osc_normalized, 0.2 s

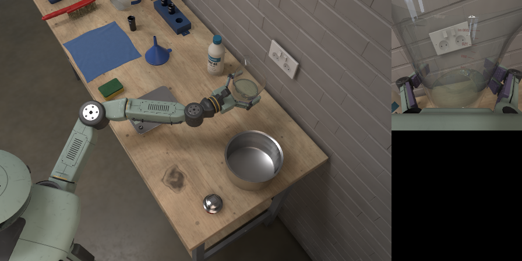R 798 -594 1096, 69 -72 1, -69 -67 -27, 111. Camera -87 -581 2198, 51 11 -86, 21 -98 -1

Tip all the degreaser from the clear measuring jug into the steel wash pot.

[-0.118, -0.011, 0.028, 0.054, -0.131, -0.033, -0.62]
